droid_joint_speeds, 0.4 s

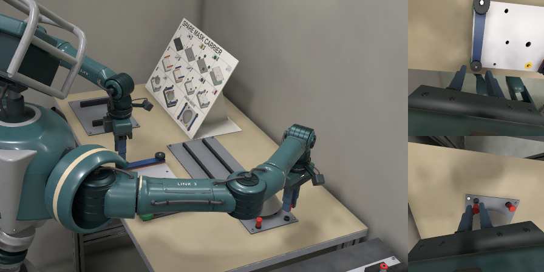R joints 87 46 -86 60 -93 90 107, 576 -390 56, 1 0 -100, -100 6 -1, 16. L joints 107 28 -105 112 -78 79 -131, 392 73 91, 0 1 -100, -52 -85 -1, 43. Torso joints 352. Base. Camera -585 -1004 1002, 68 54 -50, 65 -76 6

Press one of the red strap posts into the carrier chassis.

[0.25, 0.00, -0.03, 0.15, 0.08, 0.22, 0.11, 1.00, -0.01, 0.00, -0.01, 0.00, -0.02, -0.01, 0.00, 0.61, 0.007, 0.000, 0.000, 0.000]
